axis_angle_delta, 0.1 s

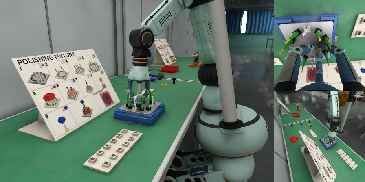R 241 313 70, 2 8 -100, 57 82 7, 12, tips 0 -15 146, 11 6 147, -13 7 146. Base. Camera -66 1028 347, 38 -88 -29, -92 -40 0

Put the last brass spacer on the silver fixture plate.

position: 0.0 0.0 -0.2; gripper: 0.0; thumb: 0.0 0.3 -0.1; index: -0.3 -0.4 -0.2; middle: 0.4 -0.2 -0.2
base: 0.0 0.0 0.0
